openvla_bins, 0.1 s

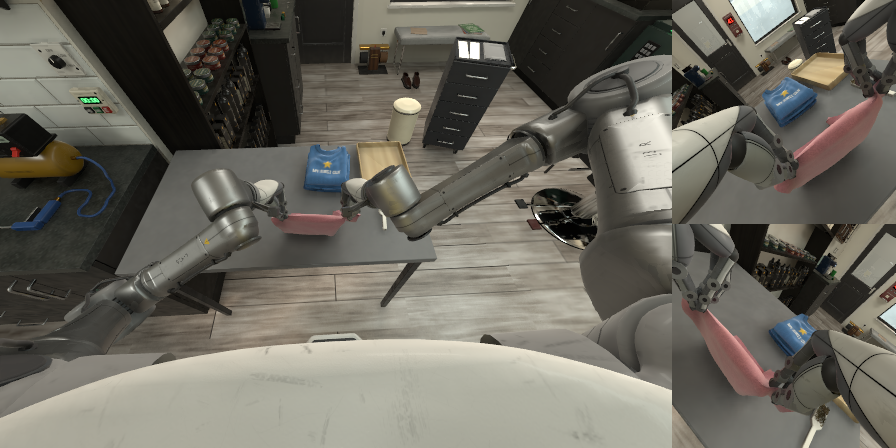R 36 -31 637, -8 56 82, -34 -79 51, 0, tips 17 40 135, 29 55 136, 7 57 136, -11 52 132. L -151 -28 627, 9 55 83, -20 82 -53, 0, tips 17 -42 135, 26 -47 133, 7 -55 137, -11 -51 132. Base. Camera 683, 0 -54 -84

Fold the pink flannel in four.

128 118 125 128 128 128 0 128 128 128 128 128 128 128 128 128 128 128 128 128 118 125 128 128 128 0 128 130 129 128 127 128 128 128 128 128 128 128 128 128 128
